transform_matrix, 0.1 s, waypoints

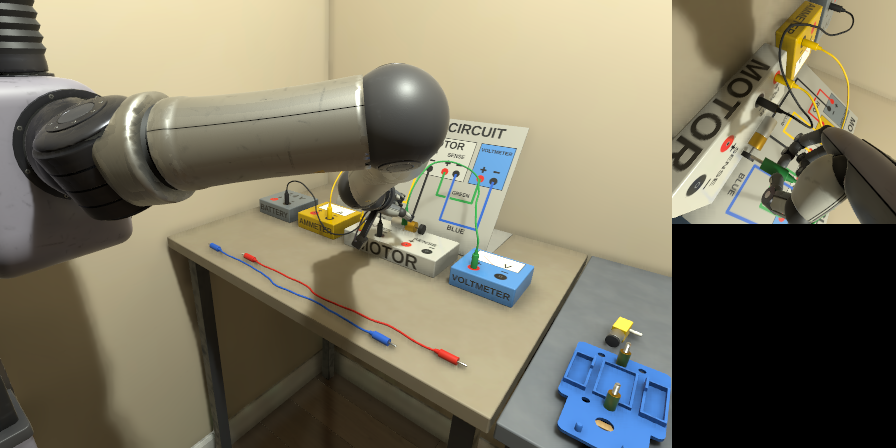R 582 -221 107, 72 -47 -50, 54 84 -1, 2, tips 16 28 90, 17 47 91, 6 38 53, -8 37 46. Base. Camera -87 -581 404, 71 58 -39, 64 -77 1
matrix: -0.429 0.542 0.723 0.582 0.263 0.840 -0.474 -0.221 -0.864 -0.013 -0.503 0.107; gripper: 0.002; thumb: 0.016 0.028 0.090; index: 0.017 0.047 0.091; middle: 0.006 0.038 0.053; ring: -0.008 0.037 0.046
base: 0.000 0.000 0.000

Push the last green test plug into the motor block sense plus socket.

matrix: -0.404 0.518 0.754 0.594 0.242 0.855 -0.459 -0.221 -0.882 -0.003 -0.471 0.087; gripper: 0.001; thumb: 0.018 0.041 0.083; index: 0.018 0.035 0.083
base: 0.000 0.001 0.000
